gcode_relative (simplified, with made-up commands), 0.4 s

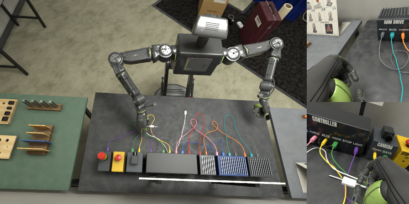R 467 -304 91, 7 38 -92, 99 -17 1, 0, tips 18 41 106, 19 57 107, 6 45 63, -10 43 56, -22 42 51. L 366 451 117, 24 -30 -92, -78 -63 0, 5, tips 18 -32 107, 18 -61 108, 7 -44 74, -10 -40 66, -22 -39 60. Base. Camera 790 -334 1258, -40 5 -92, -1 100 6

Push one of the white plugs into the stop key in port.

T1 G91 G1 X21.5 Y-63.2 Z-0.5 A0.3 B0.6 C-28.8 S0.4
T1 M100 (thumb) 0.1 3.4 -2.2
T1 M100 (index) 0.2 -3.2 -1.9
T2 G91 G1 X0.0 Y0.0 Z0.0 A0.0 B0.0 C0.0 S5.3
